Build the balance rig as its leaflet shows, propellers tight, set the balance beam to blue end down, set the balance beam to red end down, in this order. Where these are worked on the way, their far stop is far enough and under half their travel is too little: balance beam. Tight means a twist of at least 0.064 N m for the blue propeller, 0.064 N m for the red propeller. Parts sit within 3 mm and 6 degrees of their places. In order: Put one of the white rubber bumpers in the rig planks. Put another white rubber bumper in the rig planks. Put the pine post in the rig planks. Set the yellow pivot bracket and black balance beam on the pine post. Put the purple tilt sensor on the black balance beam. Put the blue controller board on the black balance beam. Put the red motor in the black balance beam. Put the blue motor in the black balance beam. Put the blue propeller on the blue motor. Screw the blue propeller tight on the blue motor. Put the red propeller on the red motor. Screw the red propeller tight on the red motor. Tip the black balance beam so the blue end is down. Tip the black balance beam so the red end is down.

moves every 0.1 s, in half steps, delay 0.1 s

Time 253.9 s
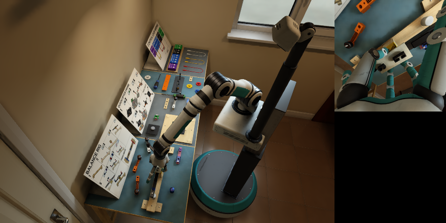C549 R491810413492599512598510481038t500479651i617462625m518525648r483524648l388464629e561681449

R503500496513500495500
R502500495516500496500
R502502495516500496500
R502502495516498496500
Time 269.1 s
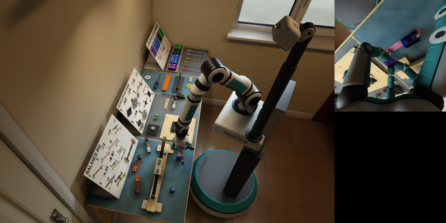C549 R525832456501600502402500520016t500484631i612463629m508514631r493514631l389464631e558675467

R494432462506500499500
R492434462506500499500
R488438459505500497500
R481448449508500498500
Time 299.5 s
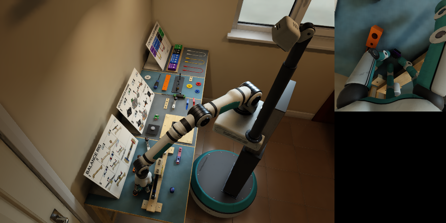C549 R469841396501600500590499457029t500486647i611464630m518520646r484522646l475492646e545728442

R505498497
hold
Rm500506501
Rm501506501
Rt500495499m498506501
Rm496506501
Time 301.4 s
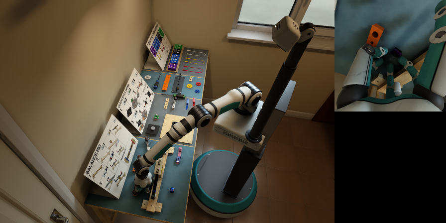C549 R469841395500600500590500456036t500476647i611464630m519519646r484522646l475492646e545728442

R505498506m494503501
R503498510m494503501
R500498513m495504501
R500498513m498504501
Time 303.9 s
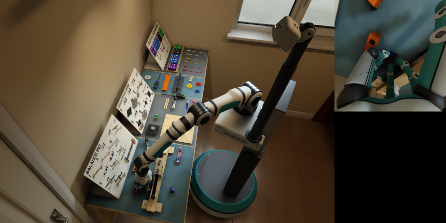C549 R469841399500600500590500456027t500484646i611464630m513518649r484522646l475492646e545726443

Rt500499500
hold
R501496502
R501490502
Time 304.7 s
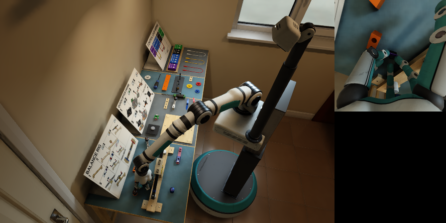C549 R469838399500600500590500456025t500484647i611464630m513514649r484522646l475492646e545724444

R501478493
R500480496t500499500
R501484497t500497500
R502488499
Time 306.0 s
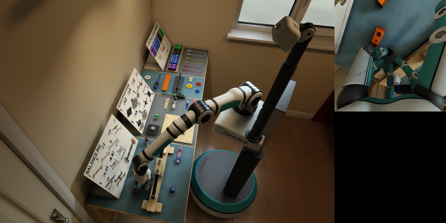C549 R468833397500600500590500456031t500477647i611464630m512516647r484522646l475492646e545722443

Rm502503500
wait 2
Rt500502500m500499500r502497501l504501500
hold
Rm499499499r502497500
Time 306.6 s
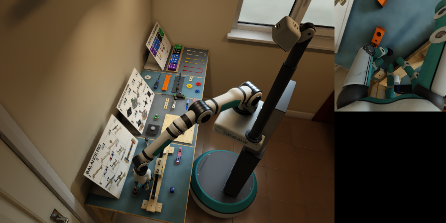C549 R468833397500600500590500456033t500476647i611464630m514519647r485521646l475492646e545722443

Rr503496500l504501500
hold
hold
hold
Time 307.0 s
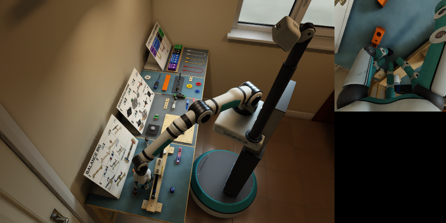C549 R468833397500600500590500456028t500478647i611464630m513518646r488517647l480493646e545722443

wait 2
R504500498498502501500
R503504496498504501500
R501508493500504500500
R501512488500506500500
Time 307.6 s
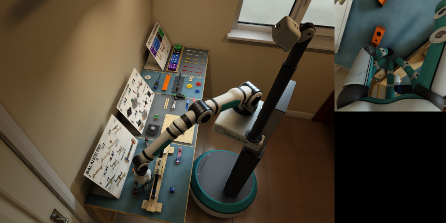C549 R468834396500600499589500455027t500478647i611464630m513518646r488516647l481494646e545722443

R502516486500506500500
R502516486501506502500
R502516490
R504514495500502500500
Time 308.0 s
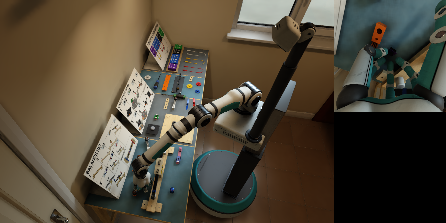C549 R468838393500600500587500451027t500478647i611464630m513518646r488516647l481494646e545729442

R504510500
R504508503
hold
hold
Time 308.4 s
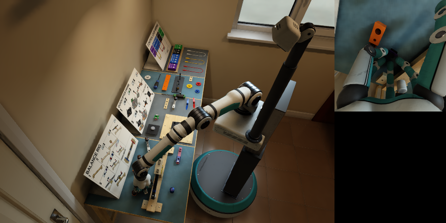C549 R468841393500600500587500450027t500478647i611464630m513518646r488516647l481494646e546732441

hold
hold
R503494501
R504492503
R504494503
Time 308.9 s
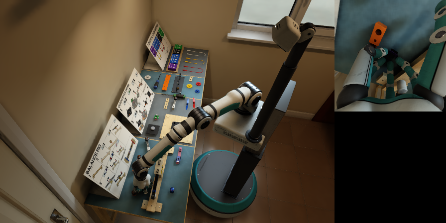C549 R468841393500600500587500450027t500478647i611464630m513518646r488516647l481494646e545732441

hold
hold
Rt500503500m499498500
hold
Rt500503500
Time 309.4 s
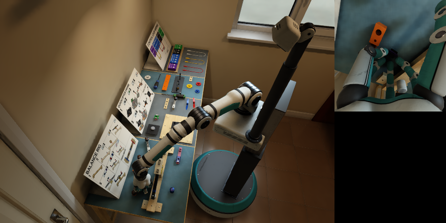C549 R468840393500600500587500450026t500479647i611464630m513517646r488516647l481494646e545732441

Rt500503500m499498500
Rt500503500m499498500
Rt500503500m499498500
Rt500503500m498498500
Rt500503500
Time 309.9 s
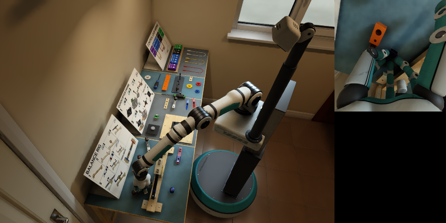C549 R468840393500600500587500450021t500483647i611464630m511515646r488516647l481494646e545732441

Rt500503500m498498500
Rt500503500
Rm499498500
Rt500502499
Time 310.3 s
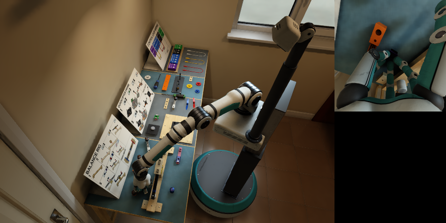C549 R468840393500600500587500450018t500486647i611464630m510513647r488516647l481494646e545732441

Rt500504500
Rt500504499m499498500
Rt500504499
Rt500504499m499498500
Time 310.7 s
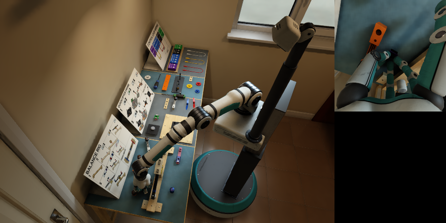C549 R467840393500600500587500450017t500488648i611464630m510514648r488516647l481494646e545732441

Rt500504499
Rm499498500
hold
hold
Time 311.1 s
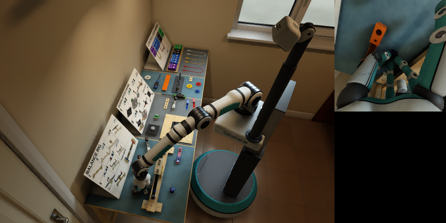C549 R467840393500600500587500450016t500490648i611464630m510514649r488516647l481494646e545732441

hold
hold
R503496501
R503492501
R504488500
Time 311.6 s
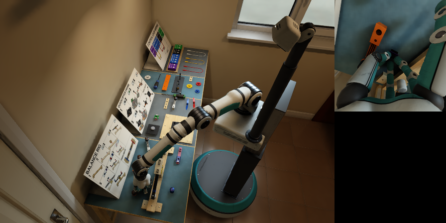C549 R467840393500600500587500450016t500490648i611464630m510514649r488516647l481494646e545732441

R504484500t500502499
R505484502t500503498
R504484503
R501484502
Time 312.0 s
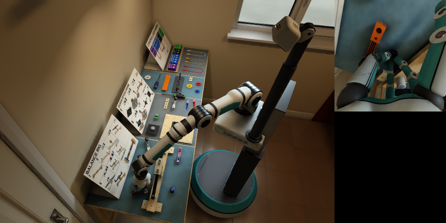C549 R468837393500600500587500450016t500491647i611464630m510515649r488516647l481494646e546729441

R504488503t500504498
R504490503
R503492501
R503494501
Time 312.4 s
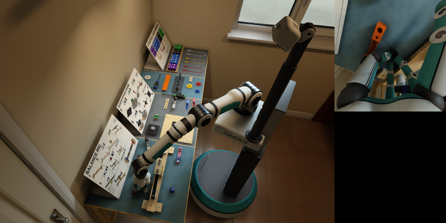C549 R468835393500600500587500450016t500491647i611464630m510515650r488516647l481494646e546727442

hold
hold
R502482499
R501466497
R498448496
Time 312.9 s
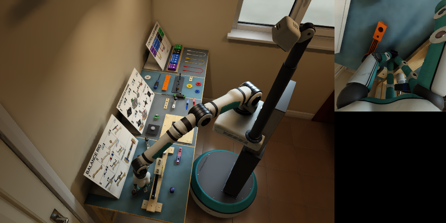C549 R467833393500600500587500450016t500492647i611464630m511516650r488516647l481494646e546726442

R498436496
R501424493500504500500
R506422490499508498500
R513420486499516498500
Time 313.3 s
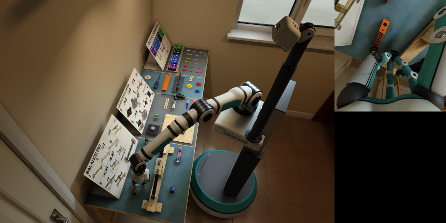C549 R467819391500600500586500448016t500492647i611464630m511516650r488516647l481494646e547718442

R522424486499522498500
R532438488497526499500
R542456490496530497500
R550470492496532497500
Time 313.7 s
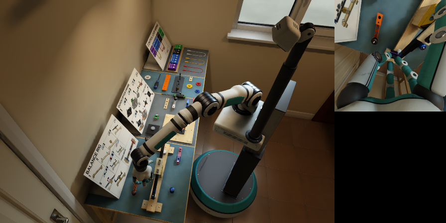C549 R472804388501600498575498434016t500492647i611464630m511516650r488516647l481494646e550706442

R555480494498532496500
R555484497498532496500
R554486500496534497500
R555490503496534497500
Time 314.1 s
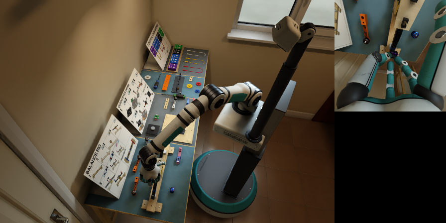C549 R483800386502600495556495417016t500492647i611464630m511516650r488516647l481494646e556694443

R557496507496532497500
R557504516495532496500
R556510526495534496500
R554510531498534496500
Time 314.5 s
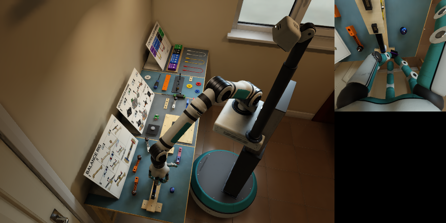C549 R495801388503600491533491406016t500492647i611464630m511516650r488516647l481494646e562683445

R554508531498532496500
R555508528496532497500
R553510529496534497500
R549514531498534496500
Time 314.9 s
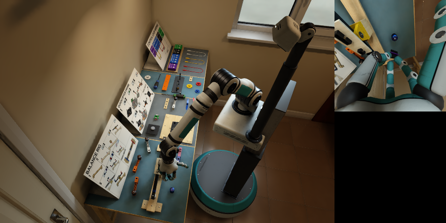C549 R507803395502599488508488401016t500492647i611464630m511516650r488516647l481494646e567675448

R546520533498532496500
R539530536496532497500
R532536540496534497500
R530542541498534496500
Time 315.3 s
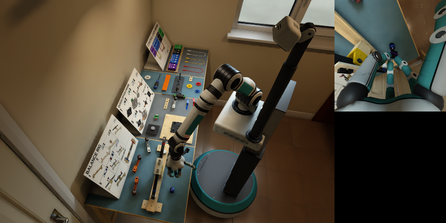C549 R516809402501599486482486403016t500492647i611464630m511516650r488516647l481494646e571671451

R529544539496532497500
R527544540496532497500
R525544541496532497500
R518556536496528497500
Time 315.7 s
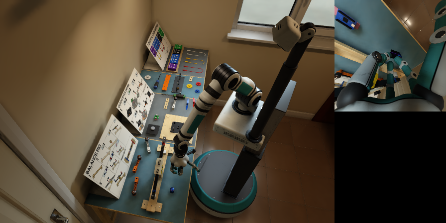C549 R522819411499599484457485411016t500492647i611464630m511516650r488516647l481494646e569671453

R508564529499524498500
R503562523499518498500
R503552519497514499500
R503540514498510501500
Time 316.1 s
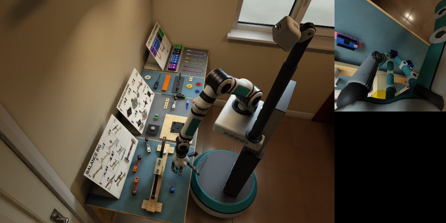C549 R523833417498598482443484420016t500492647i611464630m511516650r488516647l481494646e563678451

R503528510500506500500
R502514504
hold
hold
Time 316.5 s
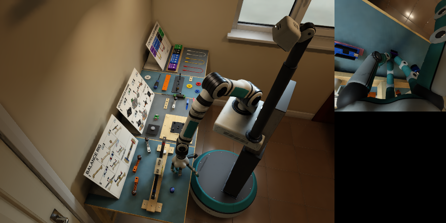C549 R523838418498598482439484422016t500492647i611464630m511516650r488516647l481494646e559683450

hold
R501502502498500496500
R501506502497500490500
R499506503498502487500
R499506503498502487500
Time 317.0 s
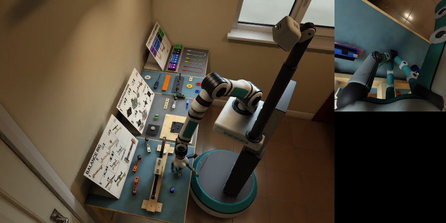C549 R523839418501598481439486422016t500492647i611464630m511516650r488516647l481494646e558684451

R501506502497500490500
R501504502497500495500
R501500502
R498498501
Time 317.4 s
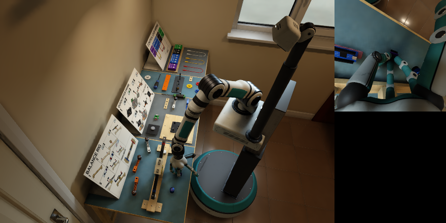C549 R523841418508598480437489423015t500492647i611464630m511516650r488516647l481494646e555686452

R496498502
R496498502501500502500
R496498502502500504500
R496498502500500504500
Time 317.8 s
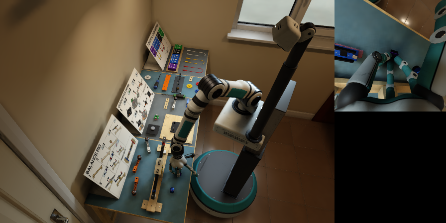C549 R522840418508598480437489423016t500492647i611464630m511516650r488516647l481494646e555686452

hold
R501498502501500502500
hold
hold
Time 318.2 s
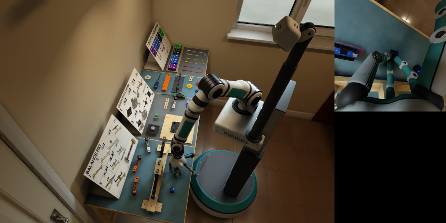C549 R521840418506598480438488423016t500492647i611464630m511516650r488516647l481494646e555686452

R503500501498500496500
R501502502499500494500
R498502501
R498500501t500500499
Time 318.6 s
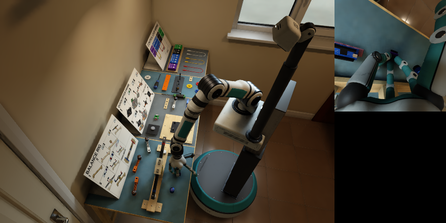C549 R521841418508598480437489423016t500492647i611464630m511516650r488516647l481494646e555687452

R496500502t500499500
R496502505
R496500505t500502500
R497500504499500503500t500504499
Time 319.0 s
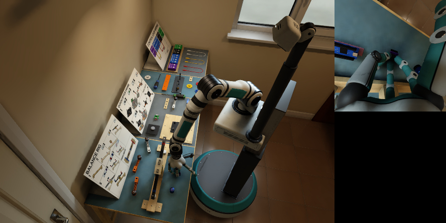C549 R520841419508598480437490423016t500491647i611464630m512515650r488516647l481494646e554688452

hold
hold
hold
R500498500502500504500
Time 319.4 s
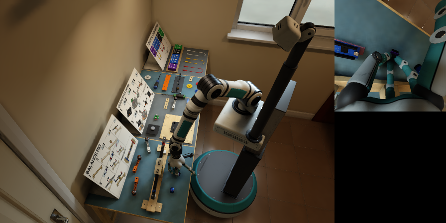C549 R520841419508598480437489423016t500492647i611464630m512515650r488516647l481494646e554687453

R497494499501500506500
R496490500502500508500
R495490503503500510500
R493494504501500511500
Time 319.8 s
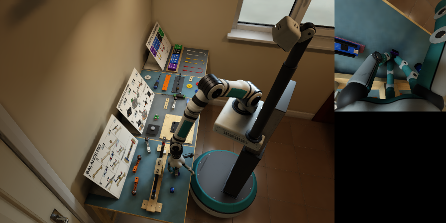C549 R519840419504598481438487423016t500492647i611464630m511516650r488516647l481494646e555686452

R491498505500500509500
R493502504501500506500
R497502504502500504500
R499500503
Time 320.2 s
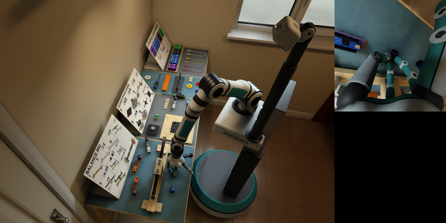C549 R517840420498598482439484423016t500492647i611464630m511516650r488516647l481494646e556685452

hold
hold
hold
Rt500497500m501502500
hold
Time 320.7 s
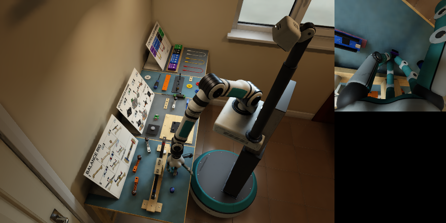C549 R516840420497598482439484422016t500492647i611464630m511516650r488516647l481494646e556686452

hold
Rt500497500m501502500
Rt500497500m502502500
hold
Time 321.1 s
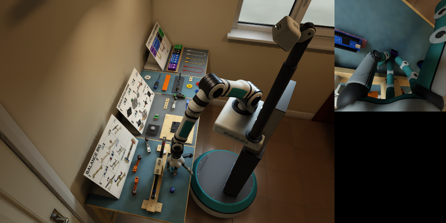C549 R516840420497598482439484422019t500489647i611464630m512518650r488516647l481494646e556686452

Rt500497500
Rm502502500
Rt500497500
hold
Rt500497500m501502500
Rm501502500
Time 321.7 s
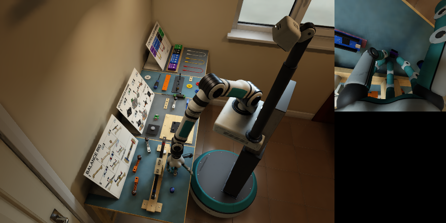C549 R516840420497598482439484422025t500483647i611464630m515521650r488516647l481494646e556686452

Rt500488499m504506499
Rt500487500m504506499
R500500500m503504499
Rm500500498
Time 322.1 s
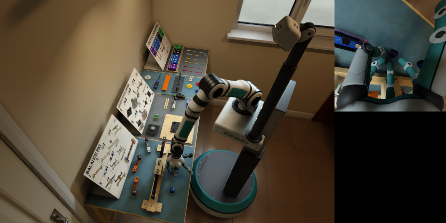C549 R516840420497598482439484422037t500472647i611464630m518525649r488516647l481494646e556686452

Rt500499500
hold
hold
Rt500496500m503503500r501499500l502501500
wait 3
